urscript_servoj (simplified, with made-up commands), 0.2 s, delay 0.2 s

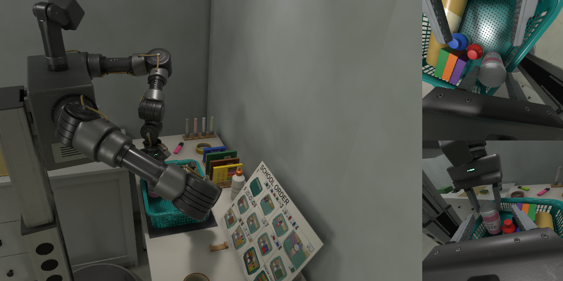R joints 65 48 -110 101 -10 47 -140, 374 -119 1015, -33 93 -17, 94 34 0, 80. L joints 96 -16 -116 109 -62 -4 -49, 332 -54 991, 0 0 -100, -99 -14 0, 58. Torso joints 878. Base. Camera 37 -1157 1820, 38 77 -51, 91 -42 4
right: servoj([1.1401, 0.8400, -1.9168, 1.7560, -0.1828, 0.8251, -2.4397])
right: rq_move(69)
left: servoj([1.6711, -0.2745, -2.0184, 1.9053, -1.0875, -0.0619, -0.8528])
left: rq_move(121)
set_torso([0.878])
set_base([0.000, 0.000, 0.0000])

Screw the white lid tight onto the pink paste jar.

right: servoj([1.1408, 0.8416, -1.9166, 1.7592, -0.1828, 0.8239, -2.4392])
left: servoj([1.5999, -0.2721, -2.0431, 1.8594, -1.0975, -0.1100, -0.8957])
left: rq_move(147)
set_torso([0.877])
set_base([0.000, 0.000, -0.0003])
